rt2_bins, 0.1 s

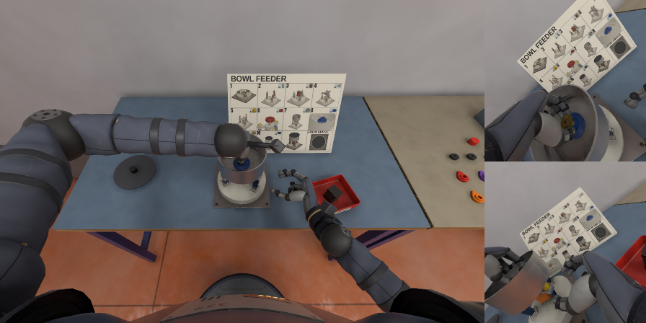R 434 -113 123, 47 82 -31, 87 -50 -1, 46, tips 15 17 124, 24 77 126, 6 77 125, -10 40 66, -21 39 59. L 500 0 166, 0 1 -100, -99 11 0, 21, tips 16 -29 124, 24 -64 125, 6 -66 125, -10 -40 65, -21 -39 59. Base. Head 0 55. Camera 122 -1 680, 57 0 -82, 0 -100 0

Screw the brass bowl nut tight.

0 128 128 128 128 128 128 134 128 128 128 128 128 128 128 128 128 128 128 128 128 128 128 128 128 128 129 128 90 241 128 128 128 128 129 128 128 129 128 128 128 127 128 128 127 128 128 128 128 128
